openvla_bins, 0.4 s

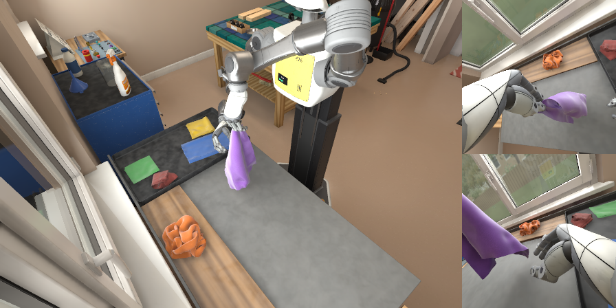R -14 -30 1325, 49 85 -20, -85 42 -32, 24, tips 15 30 134, 25 71 135, 7 70 135, -12 72 131. L 32 -105 1007, 33 50 80, 43 -84 34, 0, tips 18 -50 134, 26 -59 137, 6 -51 136, -11 -52 132. Base. Camera 1061, -7 -69 -72

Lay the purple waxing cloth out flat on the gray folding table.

137 126 124 125 142 140 58 128 128 128 128 128 128 128 128 128 128 128 128 125 131 125 127 105 104 1 128 128 128 128 128 128 128 128 128 128 128 128 128 128 128
